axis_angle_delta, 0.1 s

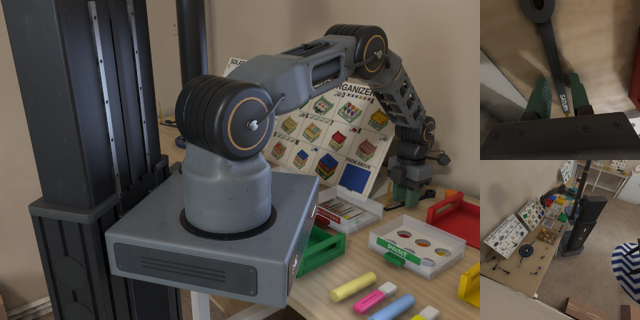R 363 488 776, 0 -1 -100, 72 -69 0, 30. Base. Camera 280 -582 1285, -30 88 -37, 95 31 -2

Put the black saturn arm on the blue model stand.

position: 0.0 0.0 -0.4; rotation: 0.85 -0.52 -0.07 0.1
base: 0.0 0.0 0.0
